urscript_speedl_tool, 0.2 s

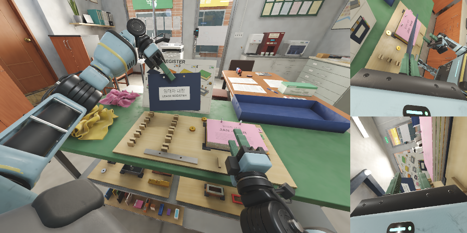R 187 266 260, 11 -4 99, -2 100 5, 42. L -13 139 470, 64 68 -36, -5 -43 -90, 2. Base. Head 32 35. Camera 380, 0 57 82, 100 0 0

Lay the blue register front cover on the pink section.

speedl(in_tool([-0.132, -0.086, -0.046, 0.69, -0.41, 0.09]), a=5) # right
rq_move(158) # right
speedl(in_tool([0.073, 0.122, 0.086, -0.51, 0.15, -0.75]), a=5) # left
rq_move(255) # left
set_base([0.000, 0.000, 0.00])
set_head([0.00, 0.00])
